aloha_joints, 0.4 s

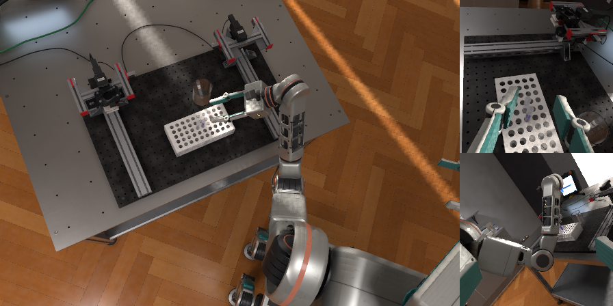R joints 27 27 -5 120 -95 94 -43, 428 -106 351, -7 99 -7, 92 4 -39, 144. L joints 39 -4 22 105 45 141 -10, 439 596 210, -29 74 -61, 93 37 1, 50. Torso joints 303. Camera -19 539 1300, 30 -3 -95, 33 -93 13
[0.685, -0.066, 0.377, 1.826, 0.786, 2.467, -0.179, 0.35, 0.476, 0.476, -0.079, 2.100, -1.663, 1.644, -0.758, 1.00, 0.303]

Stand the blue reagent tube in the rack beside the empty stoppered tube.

done
